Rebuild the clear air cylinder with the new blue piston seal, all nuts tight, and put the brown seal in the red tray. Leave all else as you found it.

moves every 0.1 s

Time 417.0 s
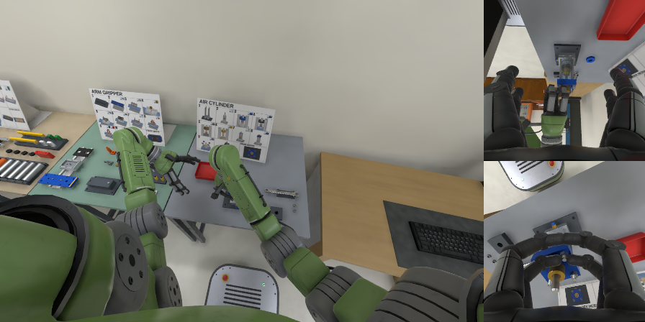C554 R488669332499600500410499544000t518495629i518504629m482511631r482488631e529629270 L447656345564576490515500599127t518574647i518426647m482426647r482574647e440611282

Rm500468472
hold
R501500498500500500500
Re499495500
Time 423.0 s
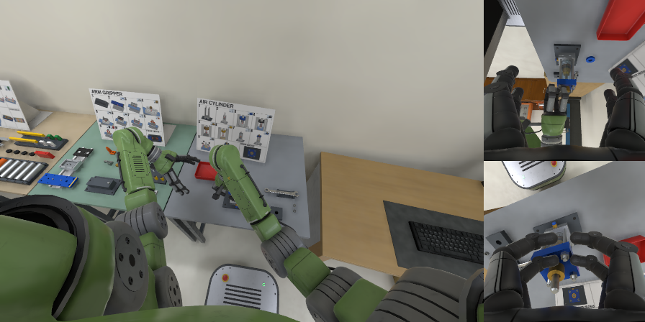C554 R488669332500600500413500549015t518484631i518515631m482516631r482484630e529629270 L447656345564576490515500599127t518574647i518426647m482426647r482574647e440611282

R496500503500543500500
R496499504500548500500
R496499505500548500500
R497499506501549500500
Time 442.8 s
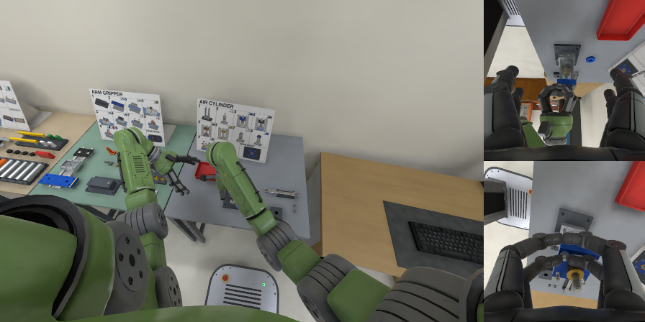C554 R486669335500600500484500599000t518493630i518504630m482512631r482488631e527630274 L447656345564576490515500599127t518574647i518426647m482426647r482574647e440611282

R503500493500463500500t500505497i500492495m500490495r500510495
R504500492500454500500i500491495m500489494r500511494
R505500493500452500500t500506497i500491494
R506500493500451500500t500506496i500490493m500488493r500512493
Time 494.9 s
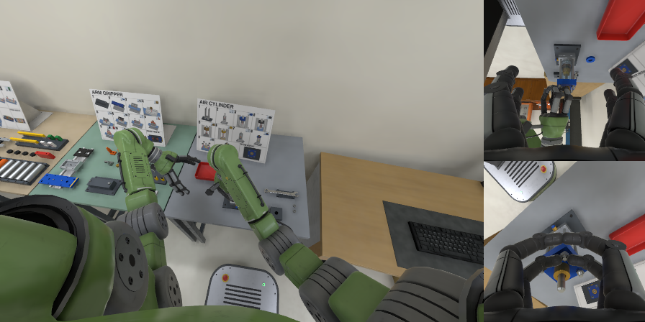C554 R487669332500600500422500562000t518493630i518504630m482512631r482488631e528632272 L447657345564576490515500599127t518574647i518426647m482426647r482574647e440612282

R506500496500462500500t500506496m500486492r500514492
R504500498500480500500t500507496i500489493
Rt500507495i500488492m500485491r500515491
Rm500484490r500516490
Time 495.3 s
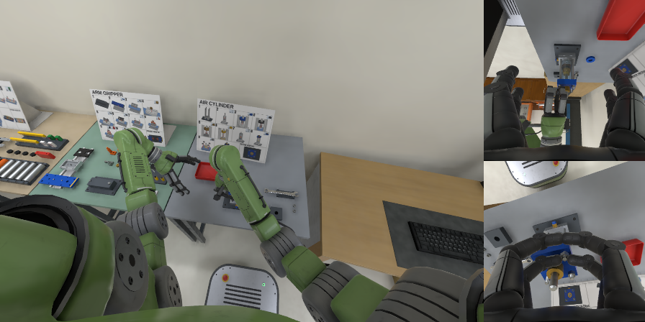C554 R488669331500600500408500539000t518493629i518504629m482512631r482488631e529631271 L447657345564576490515500599127t518574647i518426647m482426647r482574647e440612282

Rt500508495i500487491m500483490r500517490
Rt500507496i500489493m500485491r500515491
Rt500501498i500498497m500492495r500508495
Rt500494500i500508500m500501498r500499498
Rt500492501i500512501m500504499r500496499
R501499499m500504500
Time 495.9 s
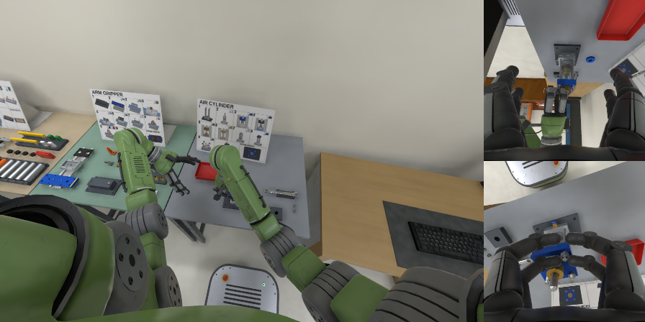C554 R488669331500600500408500540009t518487630i518512630m482514630r482487630e529631270 L447657345564576490515500599127t518574647i518426647m482426647r482574647e440612282

Rt500496501r500496501
Rr500499501
hold
R499499500500511500500
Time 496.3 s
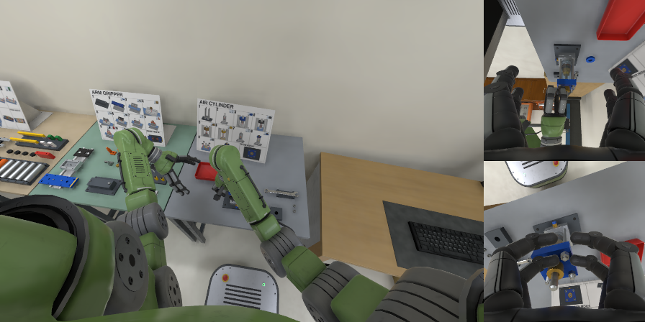C554 R488669331500600500409500541015t518484630i518516631m482516630r482485631e529631270 L447657345564576490515500599127t518574647i518426647m482426647r482574647e440611282

R497499501500529500500
R495499503500543500500
R496500504500548500500
R497499505501549500500
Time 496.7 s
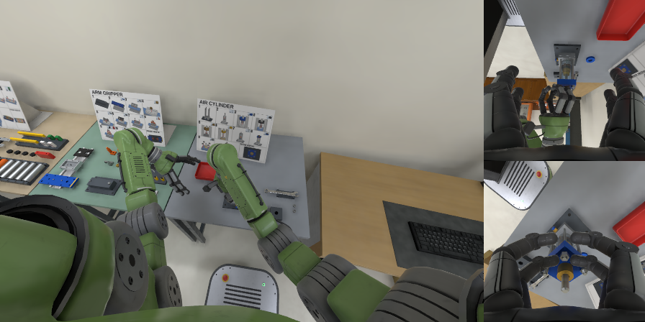C554 R486669333500600500448500585015t518484630i518516631m482516630r482485631e527632272 L447657345564576490515500599127t518574647i518426647m482426647r482574647e440612282

R498499505501549500500
R499499504500538500500
R500499502500519501500
hold
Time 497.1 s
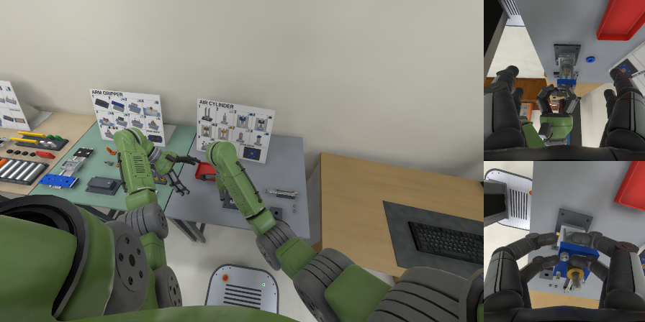C554 R486669335500600500488500599015t518484630i518516631m482516630r482485631e526631274 L448657345564576490515500599127t518574647i518426647m482426647r482574647e440612282

hold
R501499498500500500500
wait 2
Rt500506500i500495500m500495500r500505500
hold
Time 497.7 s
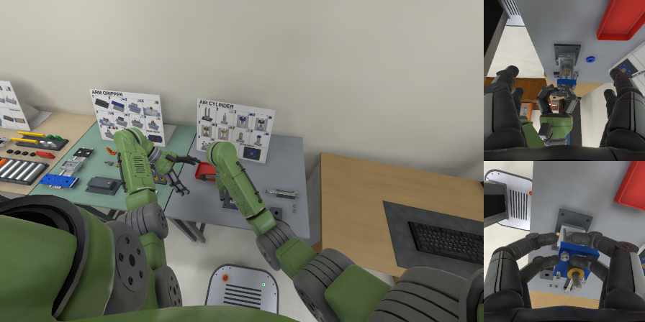C554 R486669335500600500489500599015t518484630i518516631m482516630r482485631e526631274 L447657345564576490515500599127t518574647i518426647m482426647r482574647e440612282

Ri500495500m500495500r500505500
Rt500503500i500495500m500495500r500505500
Rt500503500i500495500m500500499r500500499
Rt500503500i500495500m500500499r500500499
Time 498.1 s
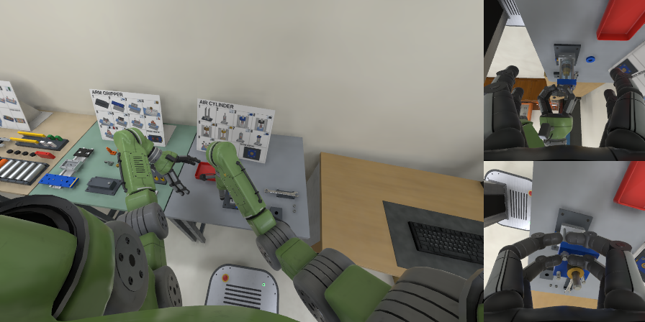C554 R486669335500600500489500599003t518491631i518510631m482512631r482488632e526631274 L447657345564576490515500599127t518574647i518426647m482426647r482574647e440612282

Rt500504500i500495500m500500499
Rt500499499i500499499m500499499r500502499
Rt500502497i500495496m500494497r500506497
hold
Rt500503499i500495497m500493497r500508497
Rt500503499i500494497m500492496r500509496
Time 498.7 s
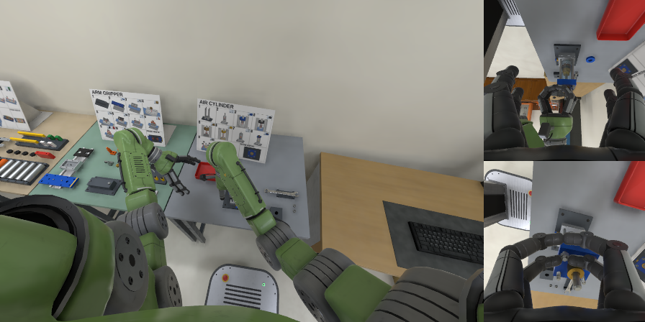C554 R486669335500600500489500599000t518493629i518505629m482512631r482488631e526631274 L447657345564576490515500599127t518574647i518426647m482426647r482574647e440612282

R502499497500490500500t500504499m500491496
R503499495500471500500t500504498i500493496m500490495r500510495
R504500493500457500500t500505497m500489494r500511494
R505500493501452500500i500492495m500488494
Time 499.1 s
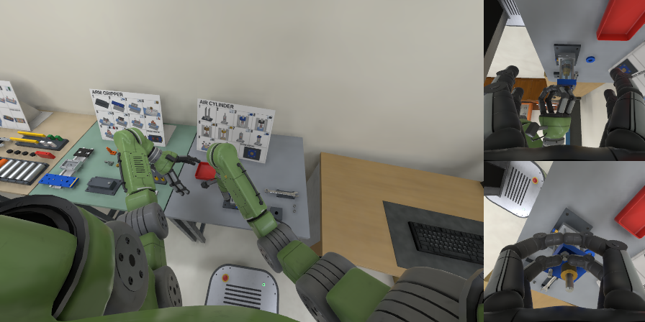C554 R486669333500600500448500586000t518494630i518505629m482512631r482489631e527632273 L448657345564576490515500599127t518574647i518426647m482426647r482574647e440612282

R506500493500451500500t500505497i500491495m500488493r500513493
R507500494500451500500t500506496i500490494m500487492r500513492
R506500496500461500500m500486492r500514492
R504500497500480500500t500507495i500489493m500485491r500515491
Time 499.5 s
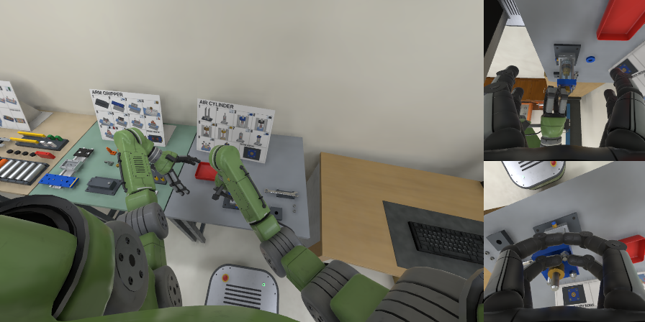C554 R488669331499600500409499541000t518494629i518505629m482512631r482489631e529632271 L447657345564576490515500599127t518574647i518426647m482426647r482574647e440612282

Ri500488492r500516490
R501500499t500508495m500484490r500516490
Ri500487491m500483489r500517489
Rt500507495i500489492m500485490r500515490
Rt500500498i500498497m500492495r500508495
Rt500493501i500507501m500500499r500499499
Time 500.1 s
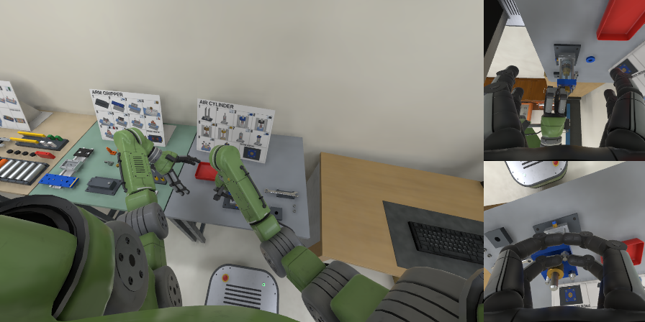C554 R488669331500600500408500540000t518493629i518504629m482512631r482489631e529632270 L447657345564576490515500599127t518574647i518426647m482426647r482574647e440612282

Rt500491502i500511502m500503500r500496500
Rt500493502m500504500r500495500
hold
Rm500502500r500498500
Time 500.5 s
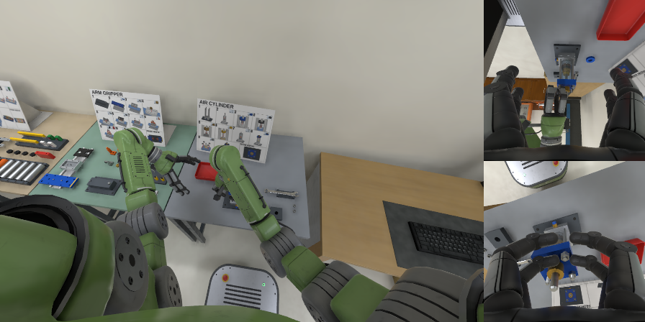C554 R488669331500600500408500540014t518485631i518515631m482516631r482484631e529632270 L447657345564576490515500599127t518574647i518426647m482426647r482574647e440612282

hold
R499499500500510500500
R497499501500529500500
R495499503500543500500
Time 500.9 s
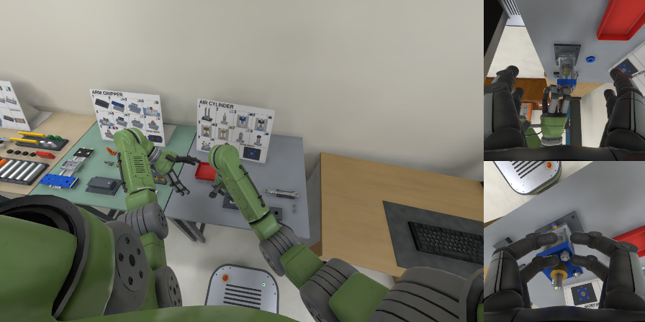C554 R487669332500600500422500563015t518485631i518515631m482516631r482484631e528632271 L447657345564576490515500599127t518574647i518426647m482426647r482574647e440612282

R495499504500548500500
R496499505500548500500
R498499505500548500500
R499499504501538500500
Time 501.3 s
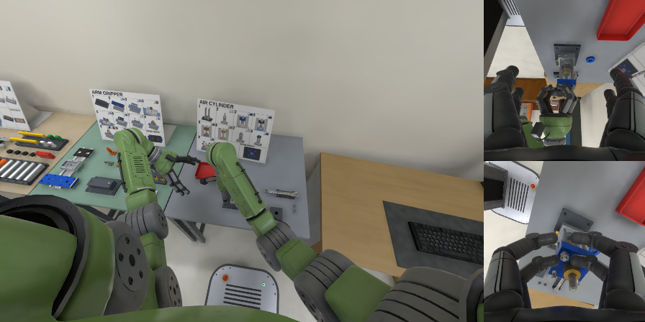C554 R486669334500600500479500598015t518485631i518515631m482516631r482484631e527631274 L448657345564576490515500599127t518574647i518426647m482426647r482574647e440612282

R500499502501520500500
hold
R502499498
hold
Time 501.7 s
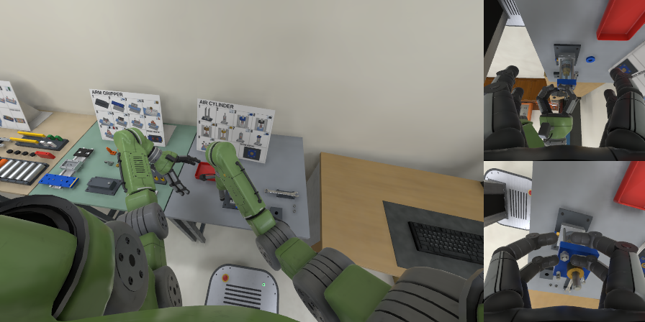C554 R486669335500600500489500599015t518485631i518515631m482516631r482484631e526631274 L447657345564576490515500599127t518574647i518426647m482426647r482574647e440612282

hold
Rt500506500i500495500m500495500r500505500
hold
Ri500495500m500495500r500505500
Rt500504500i500495500m500495500r500505500
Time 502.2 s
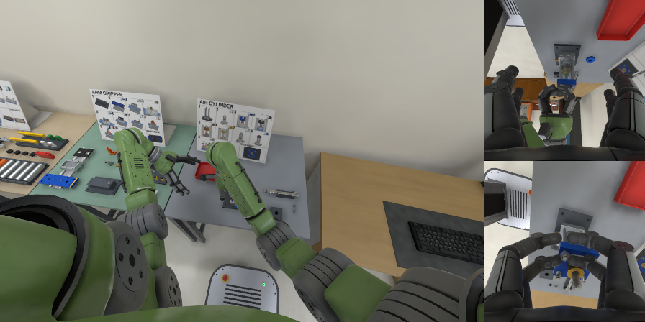C554 R486669335500600500489500599005t518490631i518511631m482512631r482488631e526631274 L447657345564576490515500599127t518574647i518426647m482426647r482574647e440612282

Rt500503500i500495500m500499500r500501500
Rt500503500i500495500
Rt500504500i500496500m500500499
Rt500502497i500495496m500493496r500507496
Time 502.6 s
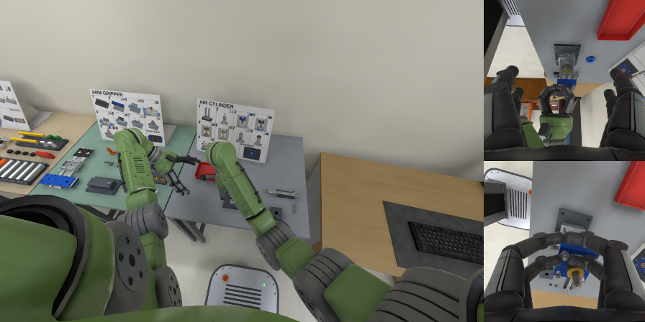C554 R486669335500600500489500599000t518493631i518507632m482512631r482488631e526631274 L447657345564576490515500599127t518574647i518426647m482426647r482574647e440612282

hold
Rt500503497i500494496m500491496r500509496
Ri500494497m500490496
Rt500504498i500494497m500489495r500510495
R502500497500490501500t500504498i500493496r500511495
R502500494500471501500t500505498i500492496m500488494r500512494
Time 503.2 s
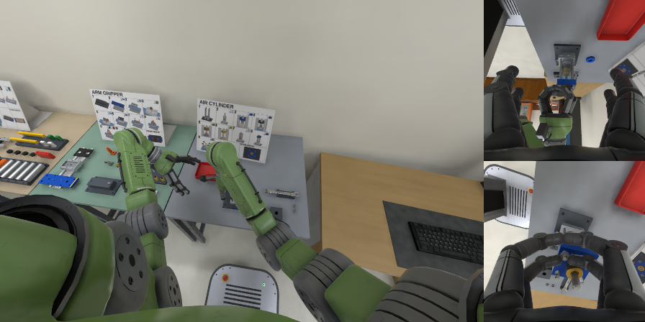C554 R486669334500600500479500598000t518494630i518505630m482512631r482488631e527632274 L447657345564576490515500599127t518574647i518426647m482426647r482574647e440612282

R504500493500457500500t500505497i500491495m500487493r500513493
R505500492500452500500t500506497m500486493r500514493
R506500493500451500500t500506496i500490494m500485492r500514492
R507500494500451500500t500507495i500489493m500485491r500515491
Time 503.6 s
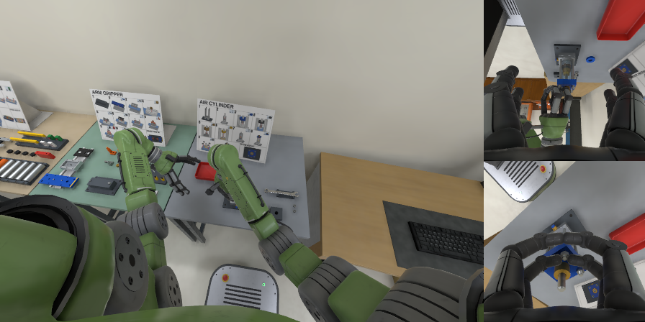C554 R487669332500600500422499563000t518494630i518505630m482512632r482488632e528632272 L448657345564576490515500599127t518574647i518426647m482426647r482574647e440612282

R506501495500461500500i500488492m500484490r500516490
R504501497500479500500t500508495m500483490r500517490
Ri500487491m500482489r500518489e500495500
Rt500509494i500486491
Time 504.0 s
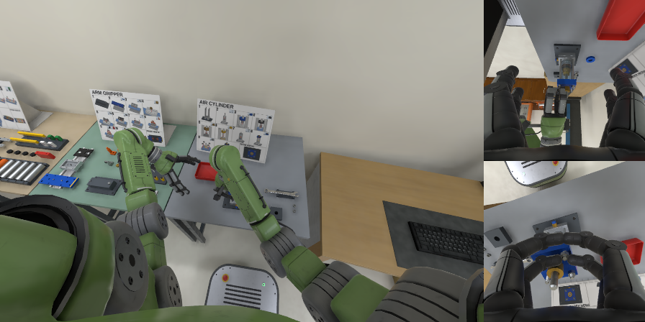C554 R488669331499600501408499540000t518494630i518505630m482512632r482489632e529632270 L447657345564576490515500599127t518574647i518426647m482426647r482574647e440612282

Ri500486490m500481488r500519488
Rt500509494i500485490m500480488r500520488
Rt500507494i500487491m500482489r500518489
Rt500501498i500496496m500490494r500510494
Rt500493500i500507500m500500498r500500498
Rt500491501i500511501m500504499r500496499
R501500499r500495499
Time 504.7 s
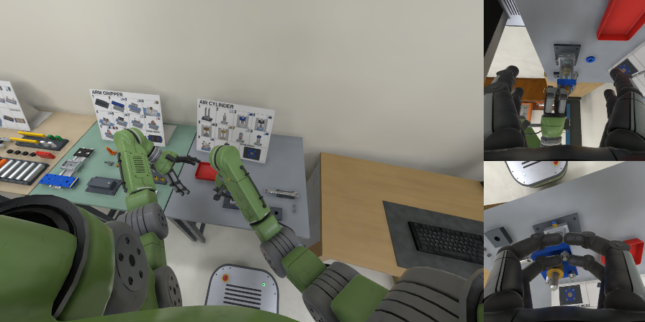C554 R488669331500600500408500540005t518489629i518509629m482512630r482488630e529631270 L447657345564576490515500599127t518574647i518426647m482426647r482574647e440612282

Rm500504500
Rm500502500r500498500
hold
R500499499500511500500
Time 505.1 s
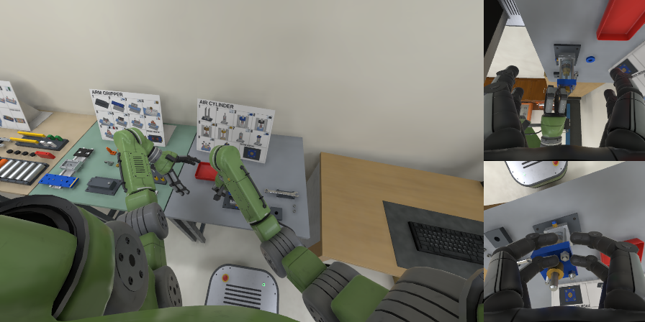C554 R488669331500600500408500540015t518485630i518515630m482516630r482484630e529631270 L447657345564576490515500599127t518574647i518426647m482426647r482574647e440611282

R497499501500529500500
R496499503500543500500m500499500
R496499505500548500500
R497499505500549500500
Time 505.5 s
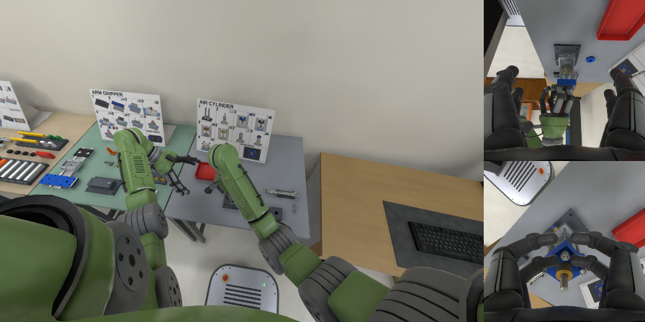C554 R487669333500600500434500575015t518485630i518515630m482516630r482484630e528632272 L447657345564576490515500599127t518574647i518426647m482426647r482574647e440612282

R497499506500549500500
R499499504500538500500
R500499502501519501500
hold
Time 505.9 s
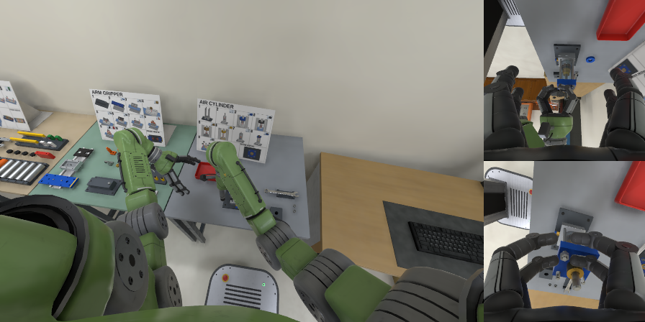C554 R486669335500600500488500599015t518485630i518515630m482515630r482484630e527631274 L448657345564576490515500599127t518574647i518426647m482426647r482574647e440612281

hold
R501499498500500500500
hold
hold
Rt500505500i500495500m500495500r500504500
